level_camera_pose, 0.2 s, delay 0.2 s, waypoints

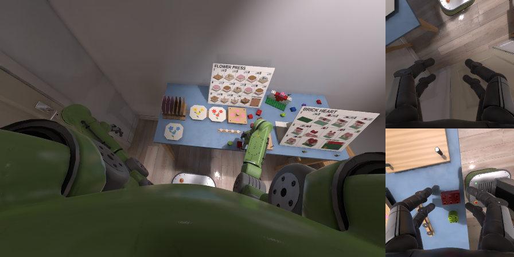R 349 835 272, 1 100 1, -26 1 -97, 66, tips 18 -41 146, 18 41 147, -18 41 146, -18 -40 147. L -443 675 247, 0 100 -1, -54 0 -84, 58, tips 19 37 146, 18 -37 147, -18 -37 147, -18 37 146. Base. Camera 1666, 0 91 42, 100 0 0
R587709318501600501474501403066t500500500i500500500m500500500r500500500 L389669312500600499446500416058t500500500i500500500m500500500r500500500 B500500500

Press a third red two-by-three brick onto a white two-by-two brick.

R587696318500600500429500430066 L389669312500600499446500416057
